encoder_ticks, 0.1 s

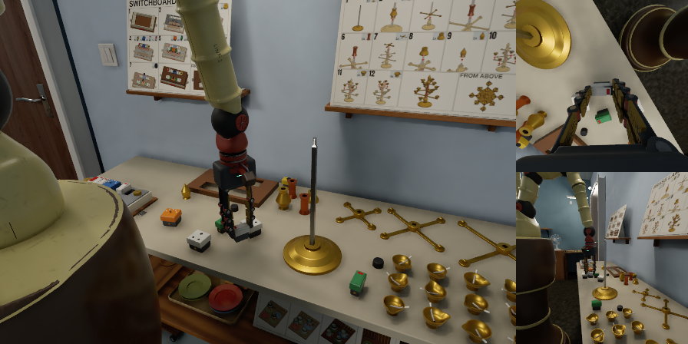R joints 28 21 49 97 1 13 -75, 422 -202 90, 0 0 -100, -72 69 0, 44. Torso joints 342. Base. Camera -246 -476 593, 85 28 -45, 28 -96 -5
2362,2282,2605,3157,2064,2193,1191,44,342,0,0,2048

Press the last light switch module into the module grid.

2362,2279,2604,3160,2063,2194,1191,35,342,0,0,2048
